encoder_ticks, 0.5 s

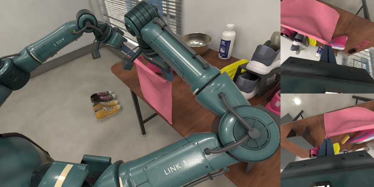R joints 124 65 -88 108 94 -116 84, 408 -362 256, 24 -24 -94, 70 71 0, 2. L joints 110 -14 -84 41 -79 69 -163, 569 -200 255, 34 -49 -80, 68 71 -15, 2. Torso joints 205. Camera -18 -404 579, 71 25 -66, 19 -97 -16
3457,2793,1050,3282,3115,730,3008,2,3304,1890,1098,2512,1146,2831,189,2,205

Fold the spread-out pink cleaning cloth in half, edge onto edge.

3457,2793,1050,3282,3115,730,3009,1,3304,1890,1098,2511,1147,2831,188,1,205
